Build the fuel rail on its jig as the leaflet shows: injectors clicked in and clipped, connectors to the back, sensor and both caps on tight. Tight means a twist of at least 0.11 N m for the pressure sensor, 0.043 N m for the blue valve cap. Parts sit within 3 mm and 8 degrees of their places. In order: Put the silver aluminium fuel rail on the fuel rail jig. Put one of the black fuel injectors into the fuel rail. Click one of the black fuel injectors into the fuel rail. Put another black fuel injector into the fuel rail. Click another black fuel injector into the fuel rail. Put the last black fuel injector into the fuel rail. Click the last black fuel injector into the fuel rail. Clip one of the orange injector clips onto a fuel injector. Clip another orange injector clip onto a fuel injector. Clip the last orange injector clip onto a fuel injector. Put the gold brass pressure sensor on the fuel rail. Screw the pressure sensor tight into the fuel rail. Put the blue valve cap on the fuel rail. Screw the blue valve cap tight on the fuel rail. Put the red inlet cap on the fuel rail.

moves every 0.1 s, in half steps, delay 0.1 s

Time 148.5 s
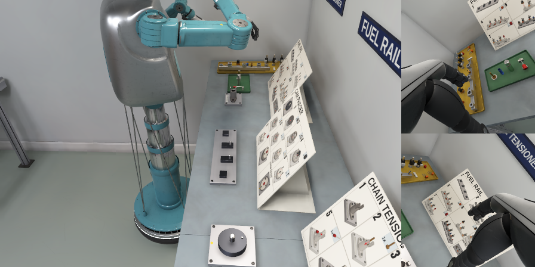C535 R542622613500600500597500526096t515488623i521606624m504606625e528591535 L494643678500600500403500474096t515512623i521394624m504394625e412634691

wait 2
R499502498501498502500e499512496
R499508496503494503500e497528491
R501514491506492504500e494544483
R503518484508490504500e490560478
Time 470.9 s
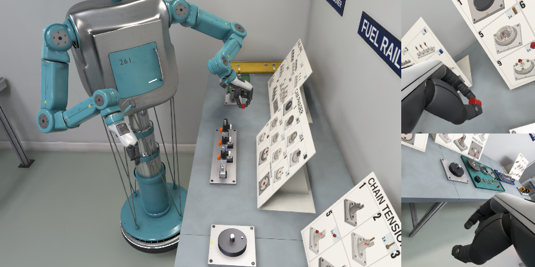C535 R424668450500600500551500414022t515521624i515573625m506543574e343649488 L532672536500600500401500485003t517467624i517442625m506455562e527617597

B515455469
B512461473
B510468478
Lt501484495 B508475484
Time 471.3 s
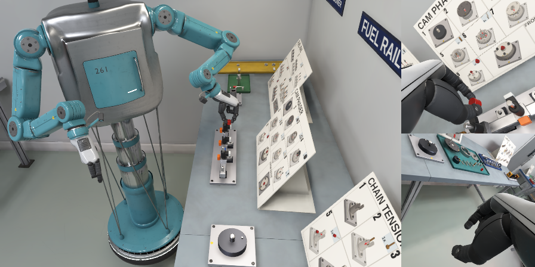C535 R400668434500600500543500410022t515521624i515573625m506543574e325649480 L515672510500600500400500494003t517467624i517442625m506455562e517617574

B506484489
B503492494
hold
hold
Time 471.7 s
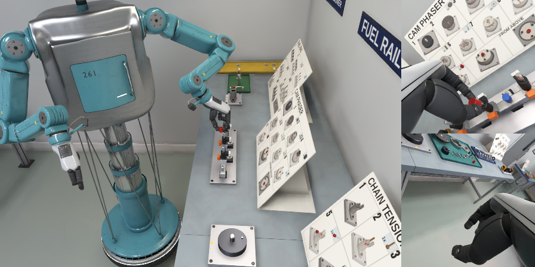C535 R392668430500600500541500409022t515521624i515573625m506543574e320649478 L510672502500600500400500497003t517467624i517442625m506455562e515617568

hold
hold
L499500492
L498496454500504500500
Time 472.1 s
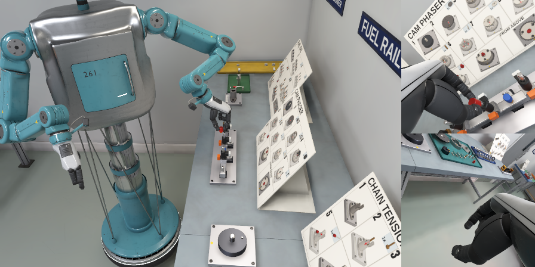C535 R393668430500600500541500409022t515521624i515573625m506543574e320649478 L510672502500600500400500497003t517467624i517442625m506455562e515617567

L498492411500508500500
L497492384500512500500
L496496382500512500500
L496508393500512500500
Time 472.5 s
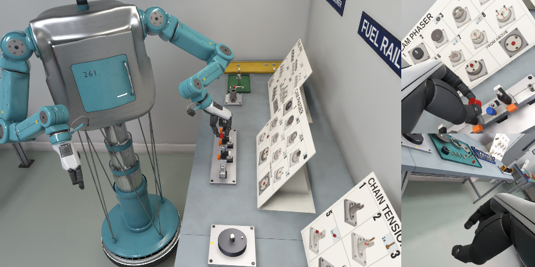C535 R393668430500600500541500409022t515521624i515573625m506543574e320649478 L510671484500600500400500503003t517467624i517442625m506455562e510625550

L498524410500510500500e476514426
L499548437499508498500e479514452
L499564462497506499500e479518478
L499560485
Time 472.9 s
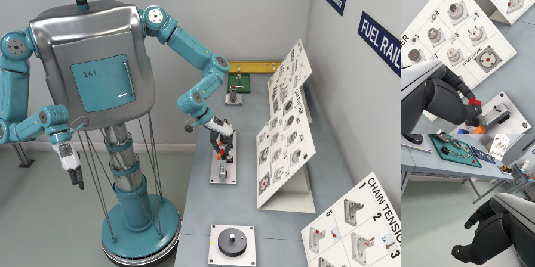C535 R392668430500600500541500409022t515521624i515573625m506543574e320649478 L509676468500600501400500509003t517467624i517442625m506455562e506628540

L501544497
L501526502
hold
hold
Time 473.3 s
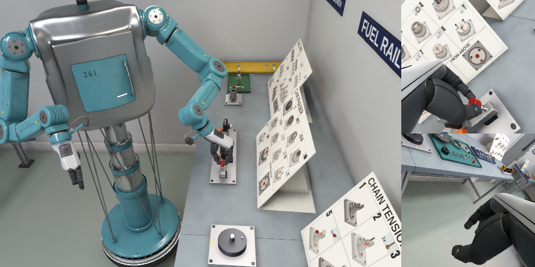C535 R393668430500600500541500409022t515521624i515573625m506543574e320649478 L509685466500600500401500510003t517467624i517442625m506455562e504630539

hold
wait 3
L501500502
hold
hold
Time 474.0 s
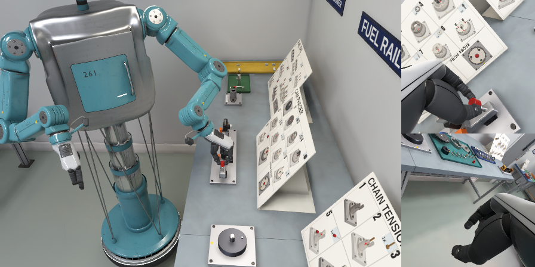C535 R392668430500600500541500409022t515521624i515573625m506543574e320649478 L509685466500600500401500510003t517467624i517442625m506455562e504630539

hold
L498502501500502500500
L498506501
L501508502
L501512502
